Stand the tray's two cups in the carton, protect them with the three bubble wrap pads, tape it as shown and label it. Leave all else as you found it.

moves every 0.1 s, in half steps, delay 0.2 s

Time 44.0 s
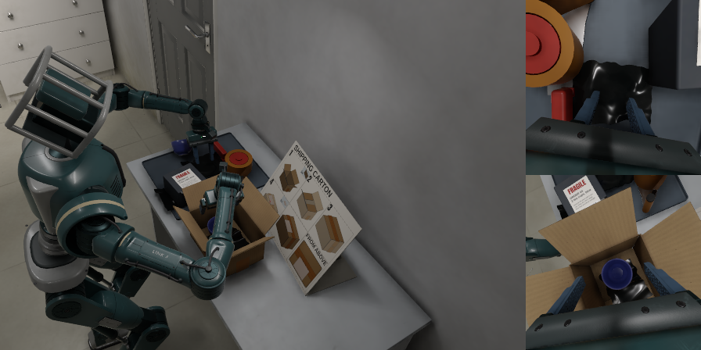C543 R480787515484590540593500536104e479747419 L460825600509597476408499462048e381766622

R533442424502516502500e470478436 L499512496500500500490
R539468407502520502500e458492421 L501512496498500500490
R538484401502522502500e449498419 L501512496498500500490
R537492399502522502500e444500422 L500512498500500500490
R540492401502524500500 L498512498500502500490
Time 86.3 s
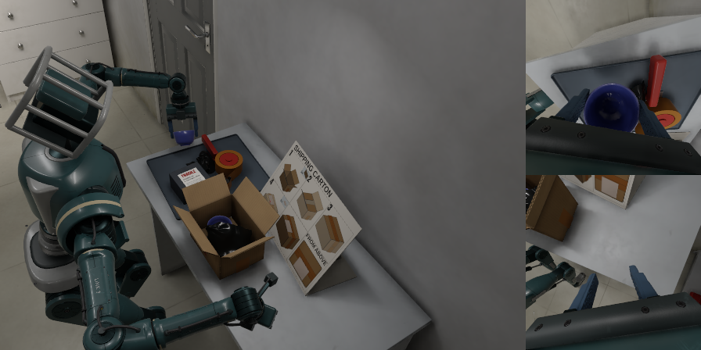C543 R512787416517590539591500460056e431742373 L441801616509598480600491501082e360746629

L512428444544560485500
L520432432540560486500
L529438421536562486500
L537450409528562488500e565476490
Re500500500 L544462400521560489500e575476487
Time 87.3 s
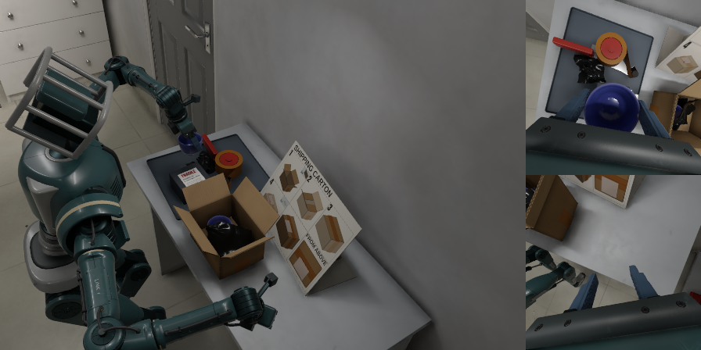C543 R512787416517590539591500460056e431742373 L458776570534594509542494409082e391736622

L555496393501550496500e578498452
L552496391499550496500e575498446
L550496391501550496500
L551496393501550496500
L551498393501550496500
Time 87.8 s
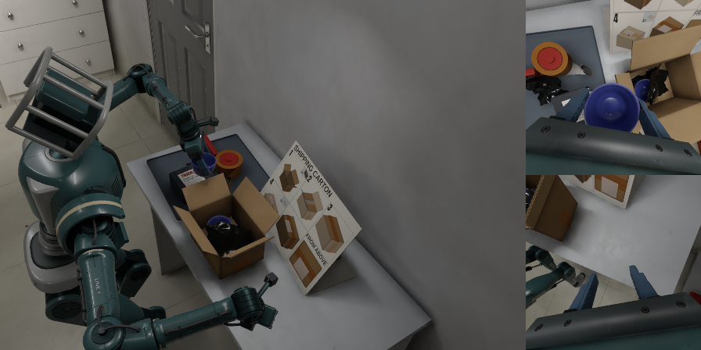C543 R512787416517590539591500460056e431741373 L472775541538592494496495400082e412735608

L550498391499550496500
L551496393501550496500e553502425
L551496393501550496500e550500418
L549496394501550496500e545502412
L547496398499548496500e539504411
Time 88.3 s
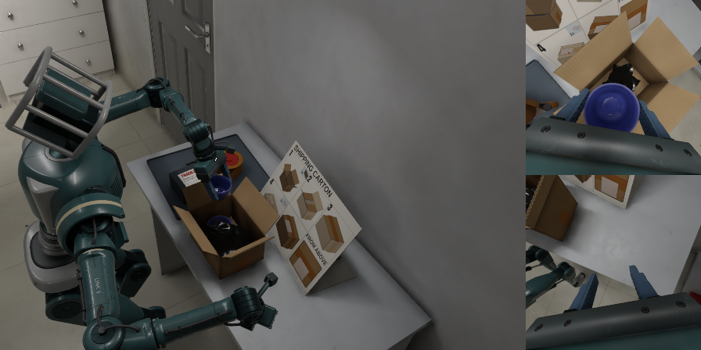C543 R512787416517590539591500460056e431741373 L485775512534592479451498413082e428736588

L543496409499542496500
L527498439499528496500
L514500472500514498500
hold
hold
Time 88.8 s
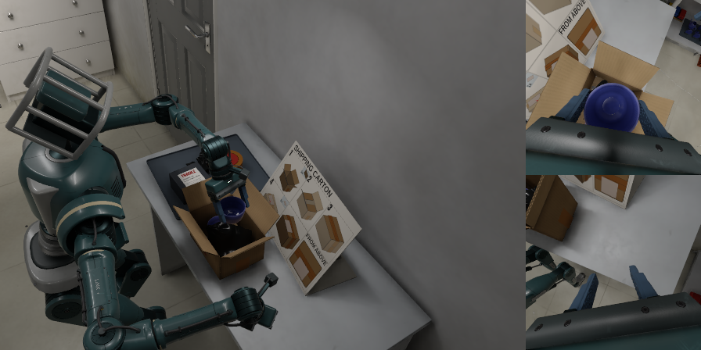C543 R512787416517590539591500460056e431742373 L493774492528591469426500433082e435737570

hold
L500500500
L500508500
L502548498
L504590497500500498500
L504608497
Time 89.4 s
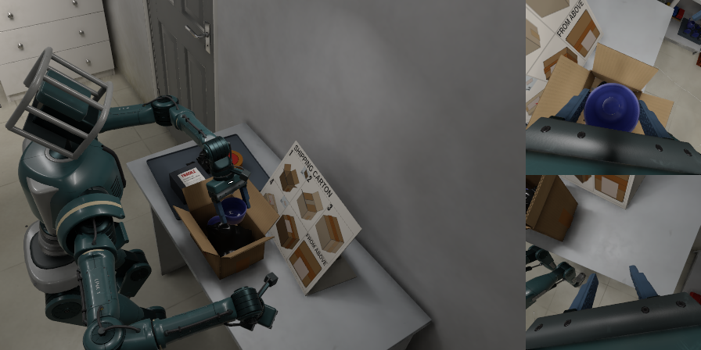C543 R512787416517590539591500460056e431742373 L494776492528591469426499433082e435739570

L504604497e498550498
L504586497e497538496
L504572497e499534492
L504562497e499532492
L501556496e497528492
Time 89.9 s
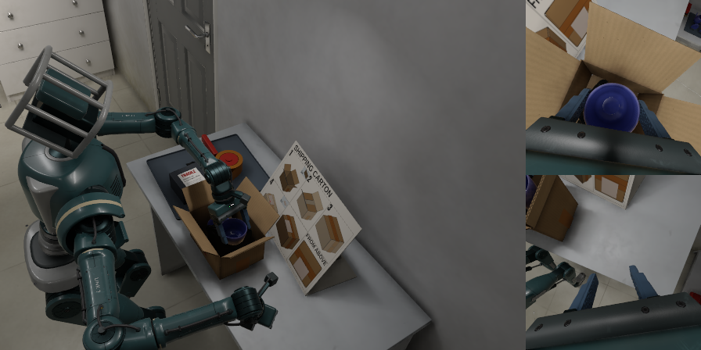C543 R512787416517590539591501460056e431741373 L495802491528591469426500433082e435752569

L500546498
L500534500
L500532500
L502528500
L500518500
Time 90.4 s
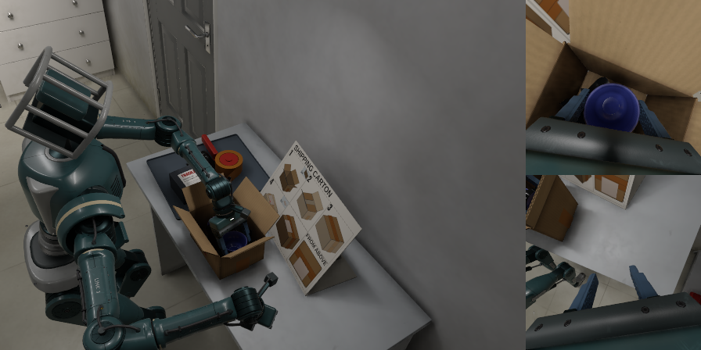C543 R512787416517590539591500460056e431741373 L495815491528591469426500433082e434759567

hold
hold
hold
hold
hold
L500504500500500500520
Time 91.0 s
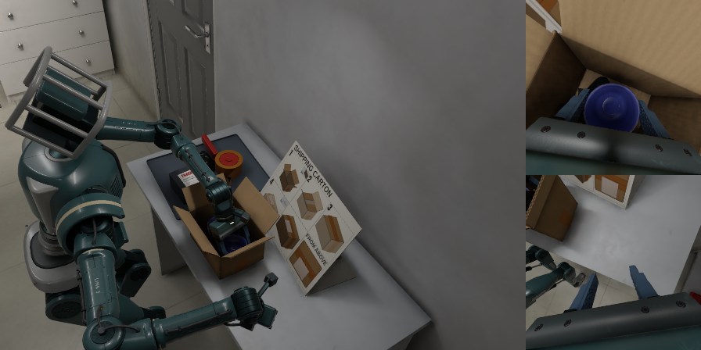C543 R512787416517590539591500460056e431741373 L495818491528591469426500433082e434760567

hold
hold
hold
hold
hold
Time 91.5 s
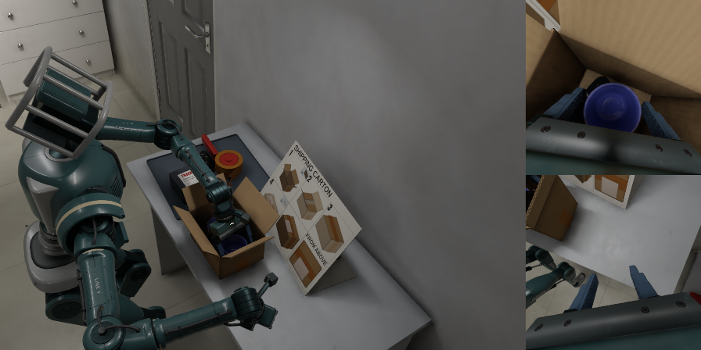C543 R512787416517590539591500460056e431741373 L495818491528591469426500433102e434760567

R494480515500496500460 L500462502
R488458530502494498460 L500426502
R486448539502492498460 L498408502
R484450539502492500460 L496408503e505446509
R484454541502492500466 L495400509
R485458545500494500500 L490394516
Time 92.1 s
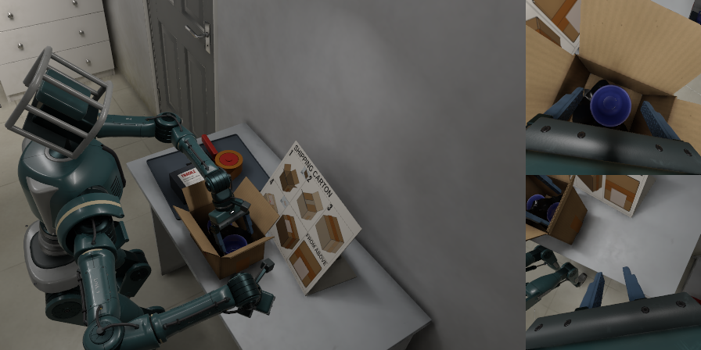C543 R509777423516590541593500464025e432741373 L495800491529591469426500433102e435751569

R478460556500494500500 L485396524
R474464569502494500500 L481402537500500502460
R466474584502494500500 L471426565500502502460e479462560
R462484595502494500500 L462456595502504502460
R461490601502494500500 L456482612502504502460
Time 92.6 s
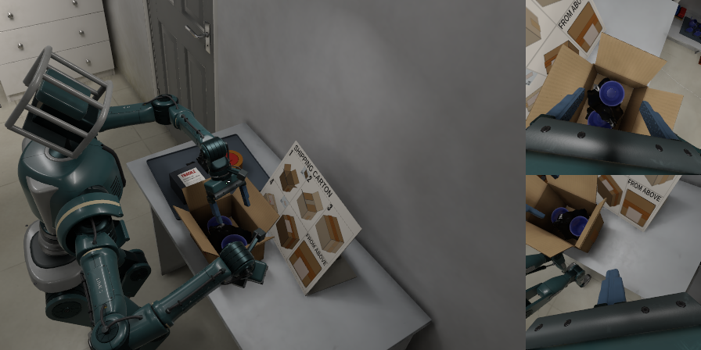C543 R502768440514590542595500470000e437740375 L490775500528591469425500433089e432738578

R461494601502496500500 L455498616500504502468
R461496601502496500500 L455506618500502502500
R459494601502496500500 L455506618503502504500e428506588
R459494601502496500500e558494538 L455506618503504504500
R459494601504496499500 L455504618502504502500e418512575
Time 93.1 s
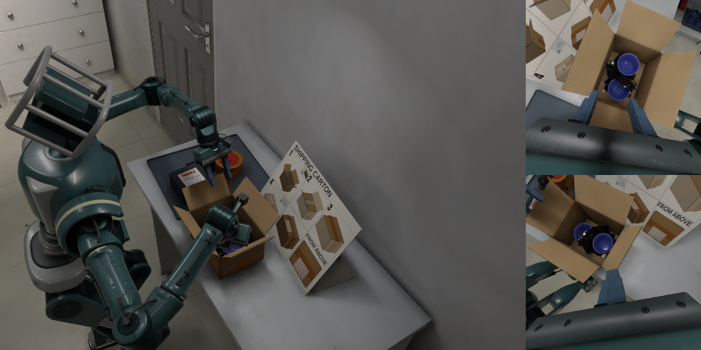C543 R491766467513589544596499474000e449741381 L478772531526591469424500435048e416739604

R461494603504496499500 L453506618502504502500e417518565
R465500602502496502500 L455512616503504504500e416518557
R472498607502496500500e573482580 L457508616502504502500e413510552
R476500611502496500500e568480589 L457512616502504502500e413510541
R482504610 L456520614502504502500e416512533
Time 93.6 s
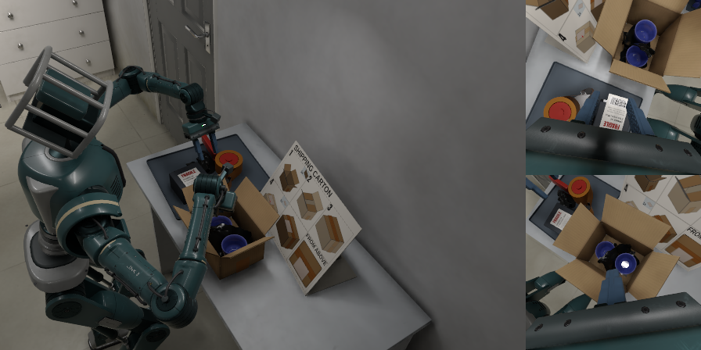C543 R482765495511588546597500477000e467737398 L466774562524592470421500438048e393743621

R488510609502498500500 L460528609500504502500e419514526
R492512610504498499500 L465540602500504502500e426514519
R497516612502496500500 L468550596500504502500
R499516613502496500500 L471558589
R499516613 L473564587502504500500
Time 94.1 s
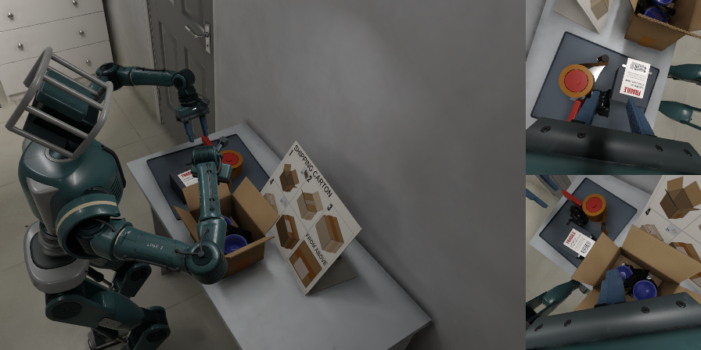C543 R478767525510588547598500479000e481733426 L456783591522593469419500441048e373746628

R499514613504498499500 L474564583502504500500
R501516611 L477558572
R500518609502498498500 L483538547500502500500
R500522609502498498500 L493518521
R503536603504498499500e485514589 L499506506
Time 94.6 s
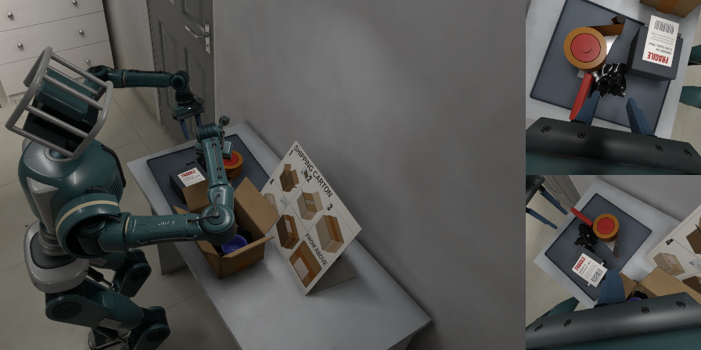C543 R478771555509587548598500481000e484735455 L449798610521593469417500444048e363750628

R508556592
R514574577
R514586567
R515588558
R515582548
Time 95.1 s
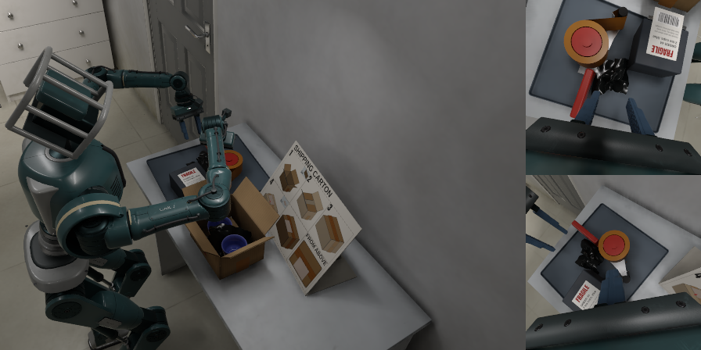C543 R479787579509586550598500482000e478742477 L449798611521593469417500444048e362751628

R511556531
R508528513
R505510503
hold
hold
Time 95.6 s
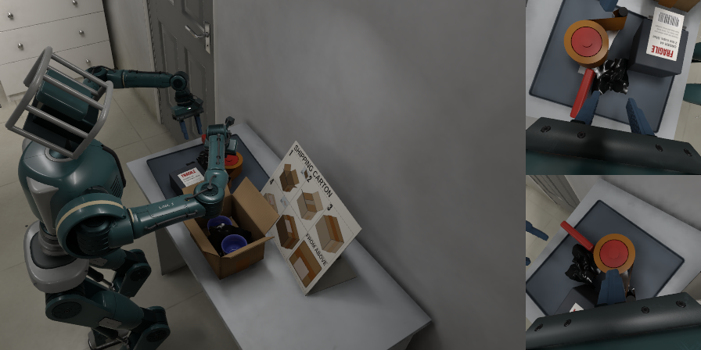C543 R481799587509586550598500482000e475750484 L449798611521593469417500444048e362751628

hold
R502500498
R502504502 L502506498500500502508
R508526515 L511538490
R514550528e478520532 L522576483e524518496
R515560530 L525594480
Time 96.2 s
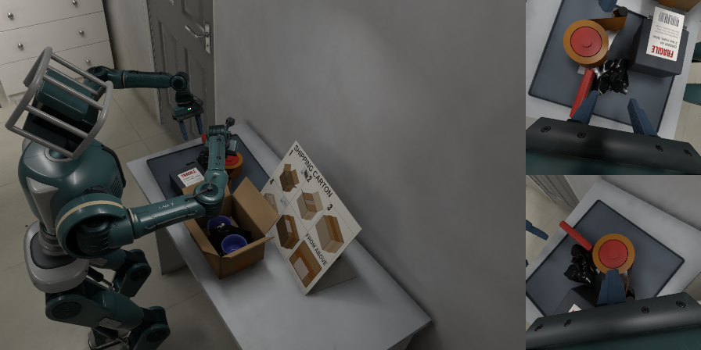C543 R482801588509586550598500482000e474751485 L450801610521593469417500444056e364752628

R512552526 L525590478
R508540515 L517572481502500500500
R503528506 L512552486
R500522500 L510542486
R500520500 L508540485
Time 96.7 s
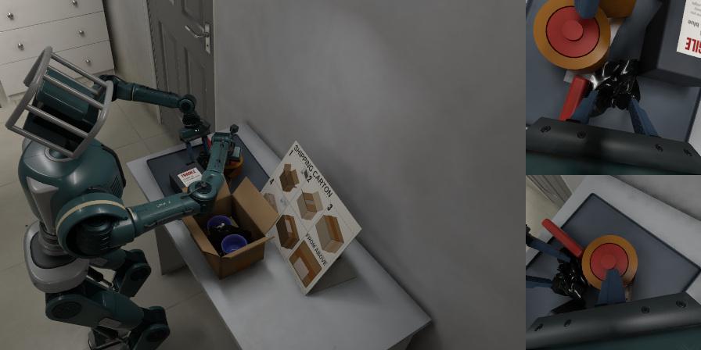C543 R484814593509586550598500482000e468757492 L455822605520593470417500444056e371759626

R500518500 L505526493
hold
L502510500498502502490
L502510500498502502490
L500510498498500502490
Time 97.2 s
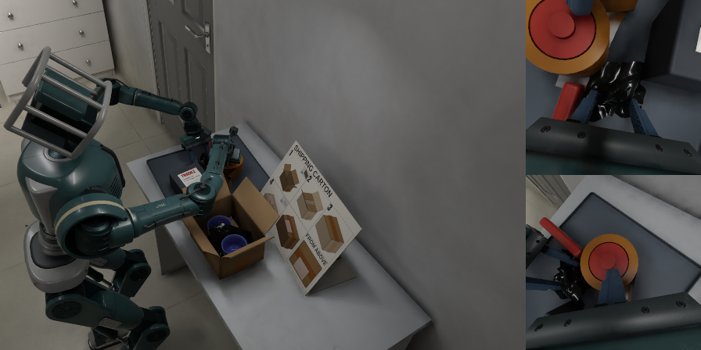C543 R484814593510586551598499482000e468758492 L456827603521593470417501444053e372761625

L498508498498500502490
L498508498498500502490
L498508498498500502490
L498508498498502502490
L500506500498502502490
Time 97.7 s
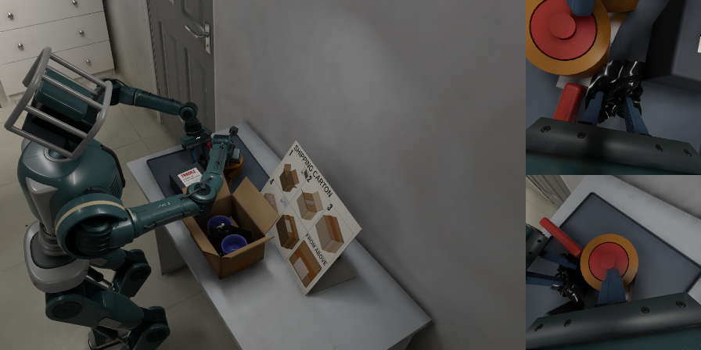C543 R484814593510586551598500482000e468758492 L457827603521593470417501444028e372761625

L500508500498500502490
L500508502498500502490
L500506502500500502491
L502506502500500500493
L502508500500500500494
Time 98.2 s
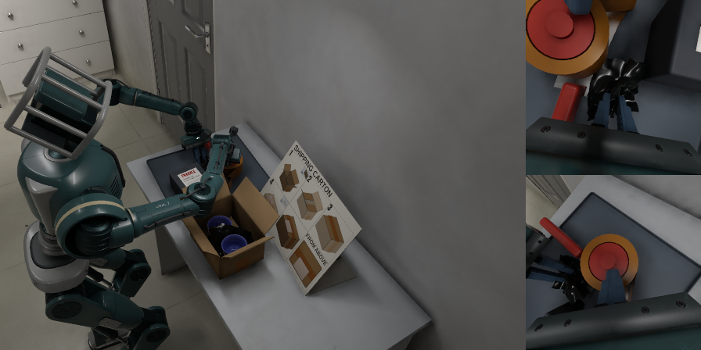C543 R484814593510586551598500482000e468758492 L456827603520593470417500444012e373761625

L502508500500500500495
hold
L500506500
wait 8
L491502509
L482498517
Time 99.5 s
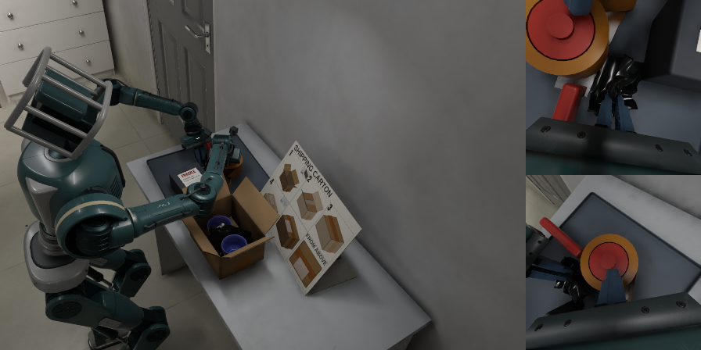C543 R484814593509586551598500482000e468758492 L456827603520593470417500444008e372761625

L477494522
L473492524
L474492528
L475494532
L473496536
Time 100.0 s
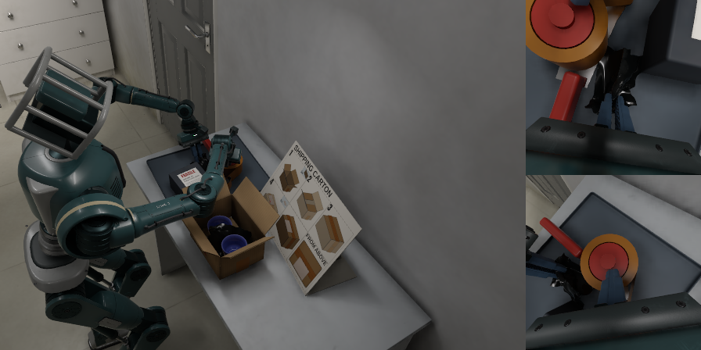C543 R484814593509586551598500482000e468758492 L453825607522593469417501445007e368760626

L475496538
L482498531
L489498524
L492498517
hold
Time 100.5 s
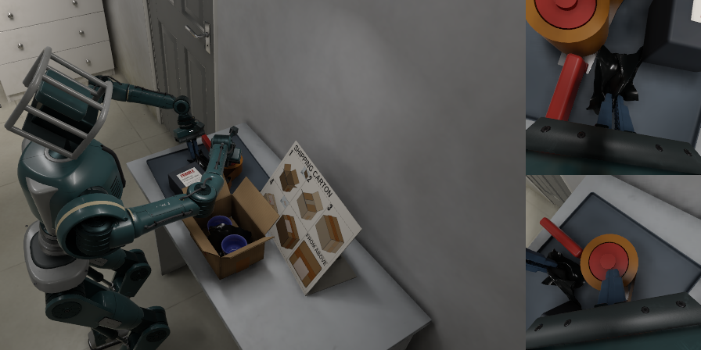C543 R484814593509586551598500482000e468758492 L449825611521593468417500445007e365759627

hold
hold
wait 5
L507500519
L514500524
L499498518
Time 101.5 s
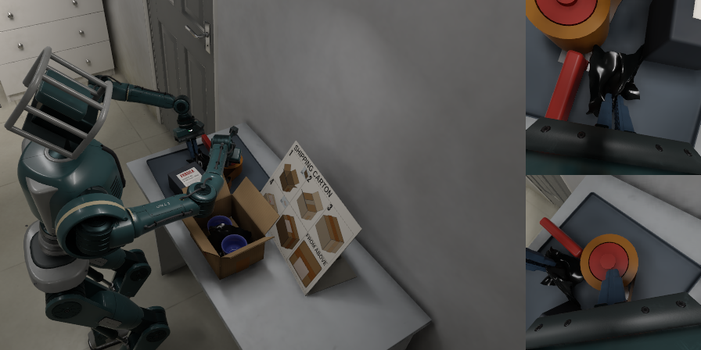C543 R484814593509586551598500482000e468758492 L449825612520593469417500445007e365759627

L475498512
L472498514
L481498521
L499498531
L514498536e516494500
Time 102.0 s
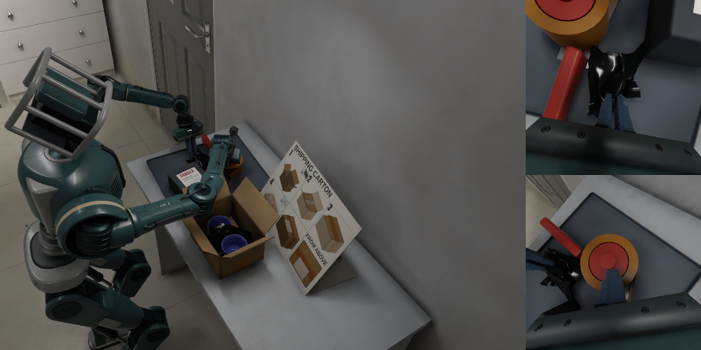C543 R484814593509585551598500482000e468758492 L447825612521593468416500445007e363759627

L513496530502498502500
hold
hold
hold
hold
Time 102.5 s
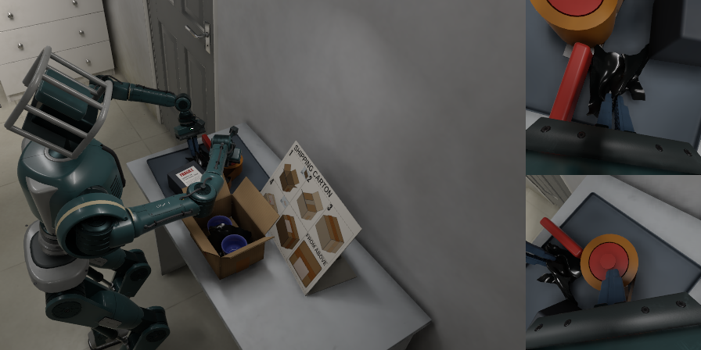C543 R484814594510585551598500482000e468758492 L449826615520593468416499445007e366758627

L484494517
L470492517
L469492525
L479492534
L490492540
L494492543
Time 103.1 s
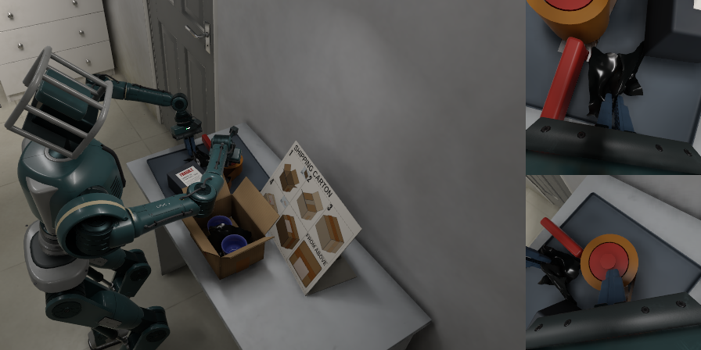C543 R484814594509585551598500482000e468758492 L445825616520593468416499445007e361757627

L481490535
L468490527
L471490523
hold
R501518492494500501500
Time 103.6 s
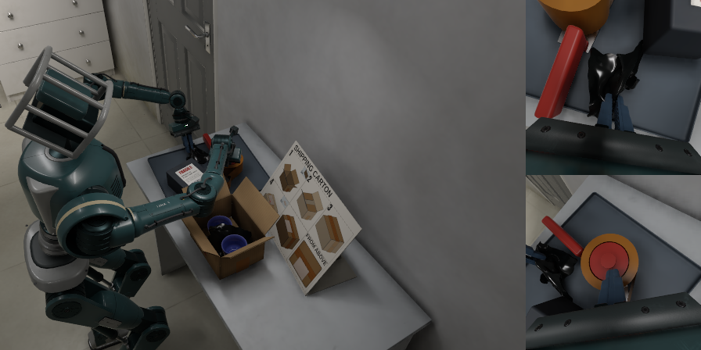C543 R484814594509585552598500482000e468758492 L442825619520592468416499445006e359757627

hold
hold
hold
hold
L494494517
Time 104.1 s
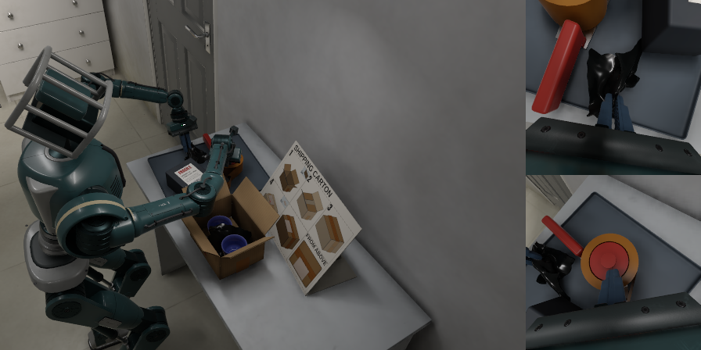C543 R484814594509585552598500483000e468758492 L441825620520593468416499445006e358756627

hold
hold
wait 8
R499492494 L501496508
R497468494494502503500 L505496505
R485448496492510513500 L505496503
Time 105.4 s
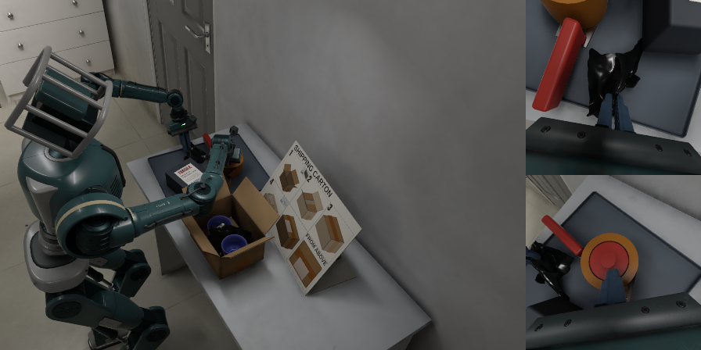C543 R484814593509586550598500483000e468757492 L441825620520593469417499445006e358756627

R471448492488520526500
R458462488485530535500
R451478485482534541500
R447486486480536543500e488488516
R447488486481536545500
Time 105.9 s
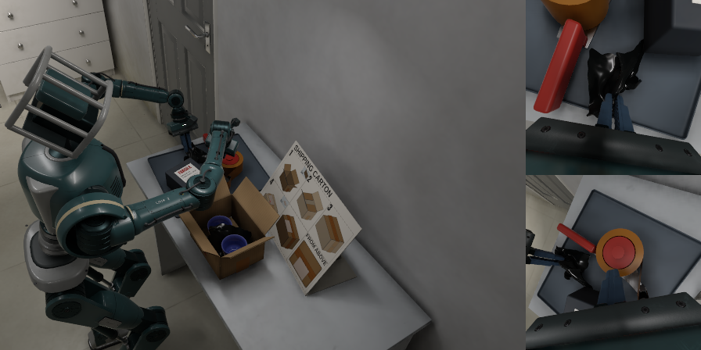C543 R476803591496592540590520462000e467752494 L442825620520593469417499445006e359756627

R447496486480534543500
R451510485482530539500
R468532489490520526500
R483548492496510511500
R493556495
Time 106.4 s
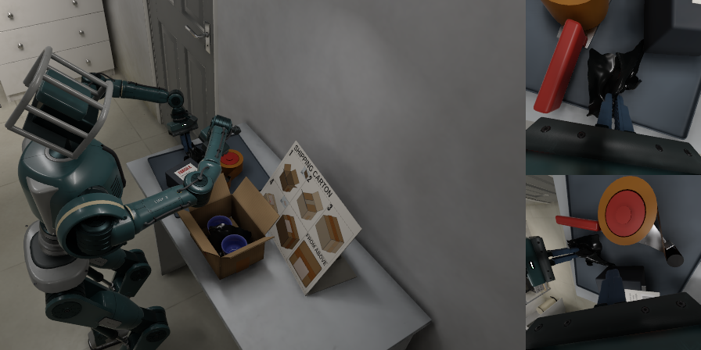C543 R463805587473592530565540435000e465754497 L442825620520593469417499445006e358757627

R495552497
R491536491
R485520484
R483508482e517502477
R483502482
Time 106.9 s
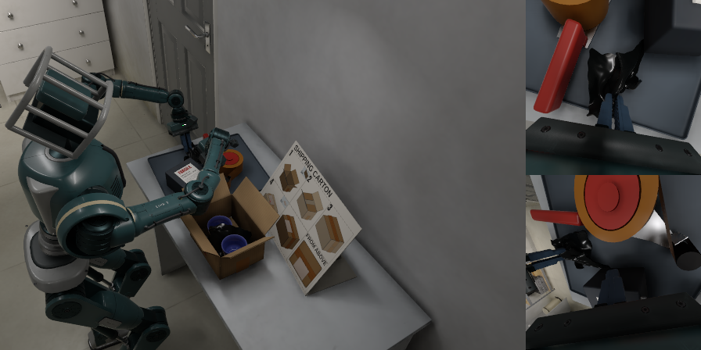C543 R461816585473592530563540434000e466760494 L442825620520593469417499445006e358757627

R479498483
R478492485
R480488489
R484484490
hold
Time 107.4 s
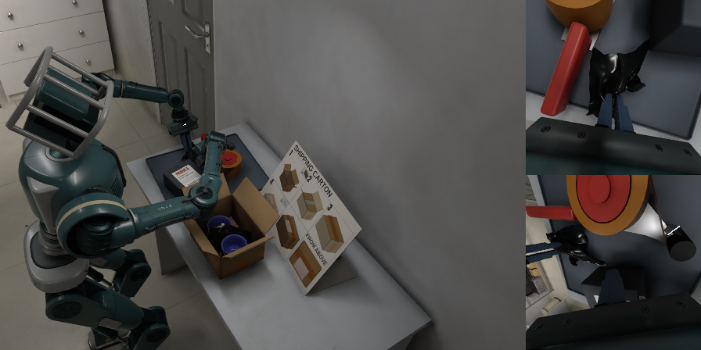C543 R459815582474592530563540434000e469760490 L442825620520593469417499445006e358756627

R489492496499498504500
hold
R489496496
L499496504
L494492513
L490490526
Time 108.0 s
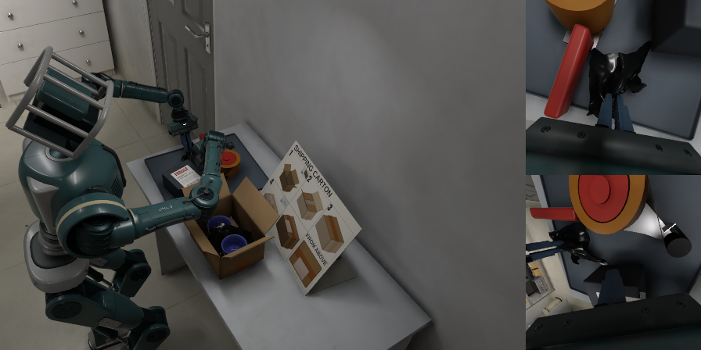C543 R458813581474592530563540433000e469759489 L442825620520593469417499445006e358756627

L485486535
L484482541
L484480539
L485480537
L490482528
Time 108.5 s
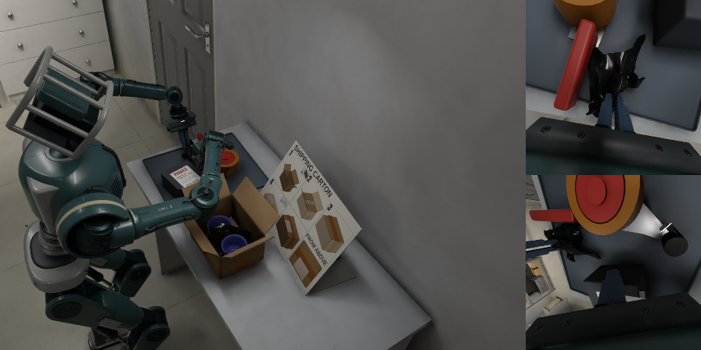C543 R458814581473592530563540434000e469760489 L439823625519593468417499445006e356756627

hold
hold
hold
hold
R497498496
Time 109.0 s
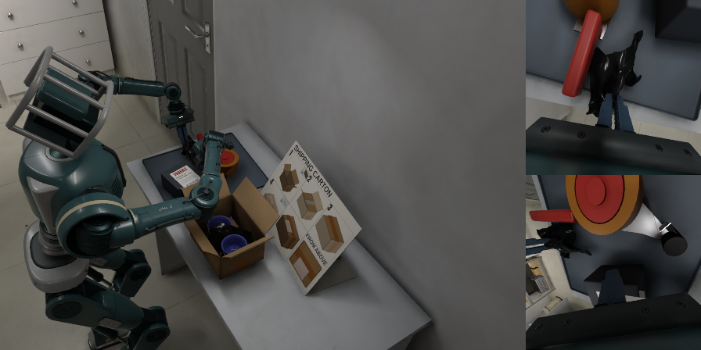C543 R458813581473591530563540434000e469760489 L437822629519593468417498445006e356755628

R503502504 L499492506
R510502511 L501498506
R514482514 L501504506
R512460510 L500506502
R493456493 L500504500
R474468476
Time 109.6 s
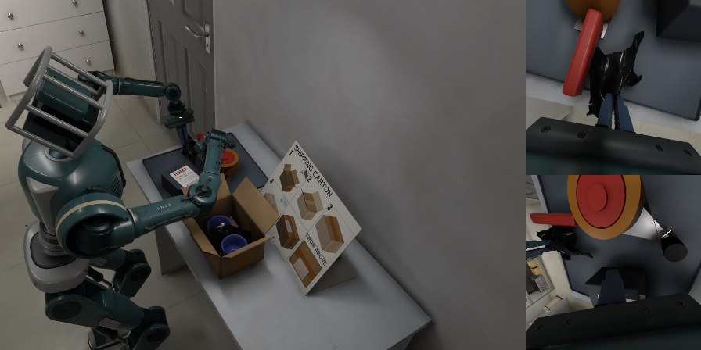C543 R460811583472591529563540434000e468757492 L437823629520593469417499444006e356755627

R478482477
R490490489
hold
hold
hold
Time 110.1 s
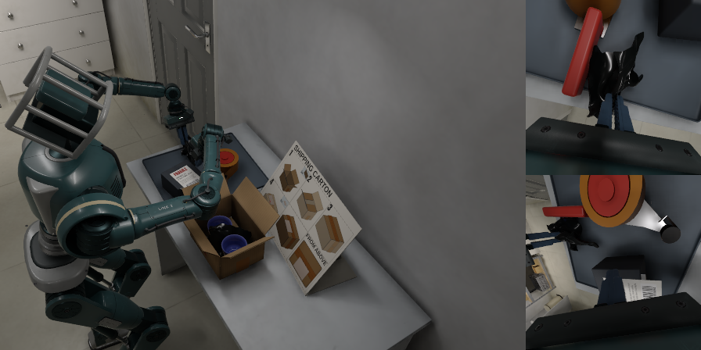C543 R456805580472592529563540434000e471756488 L437824629520593469417500444006e356756627

R481510497
R467520495e503506493
R473524496 Le500494502
R490520500
R498520500
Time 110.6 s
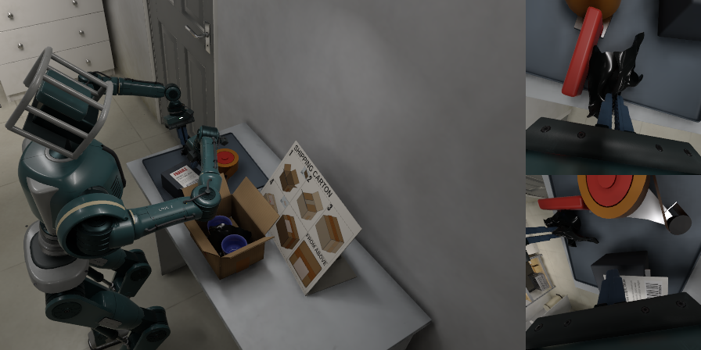C543 R451808579472592529563540434000e471757488 L437824629520593469417499444006e356755628

R500518500 L498502502
R500516500 L496504515
L494506527
L482504531
L471500535
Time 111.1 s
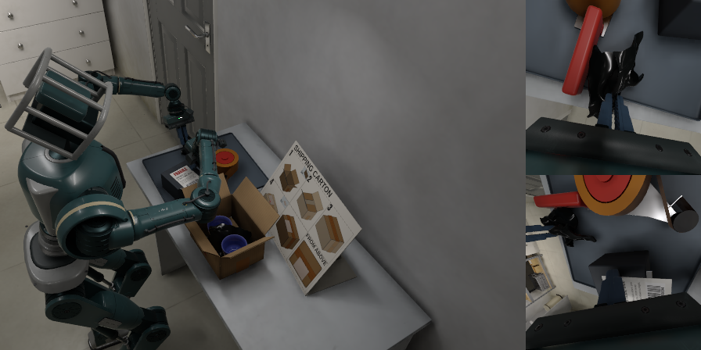C543 R451810579472591530563541434000e471758487 L437824630520593468417499445006e356755628

R500516498498502498500 L472496545
L479496552
L485496547
hold
hold
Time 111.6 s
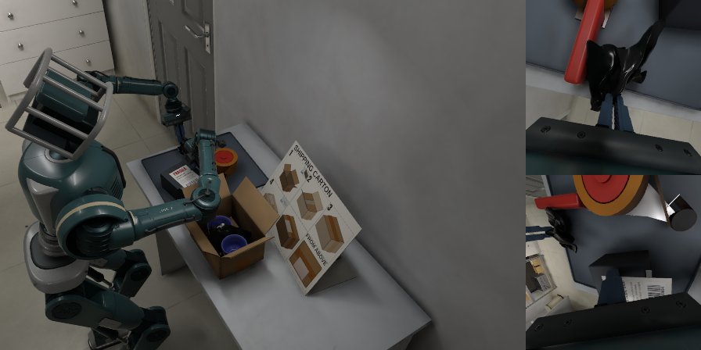C543 R450810580472591531563541434000e471759487 L433825635520592467416499445004e355755628

hold
hold
L496494517504498499490
hold
hold
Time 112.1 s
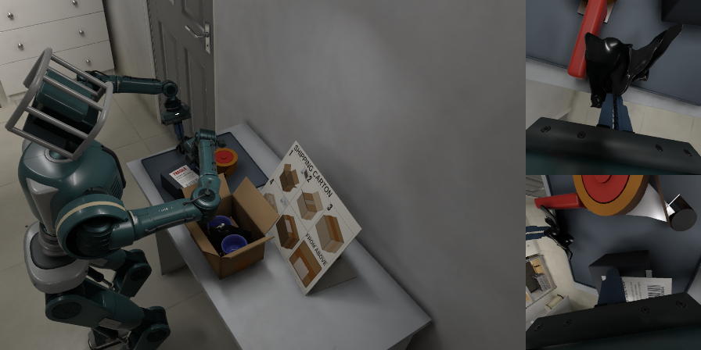C543 R450810580472591531563541434000e471759487 L433824636520593468416499445004e355755628

hold
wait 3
L487494508
L478492501
L473492496
L473492494502498502500
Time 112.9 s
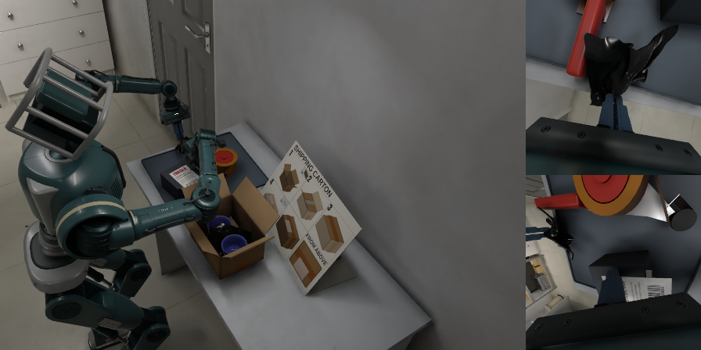C543 R450810580472591531563541434000e471759487 L431824635520593469416500445004e352754628

L473494492
L473494492
L472494490
L472494490
L479494495
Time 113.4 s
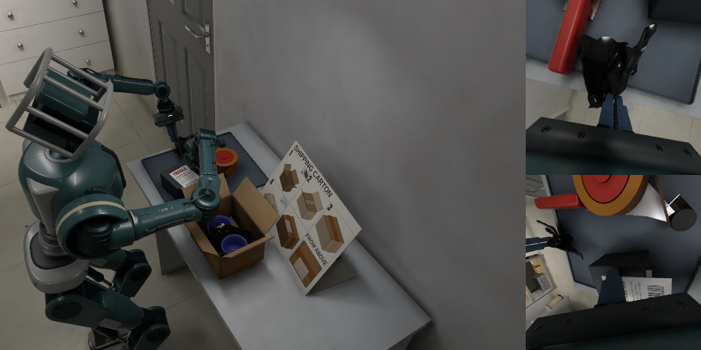C543 R450810580472591531563541434000e471759487 L426823631521593470417501444004e345752627

hold
hold
hold
hold
hold
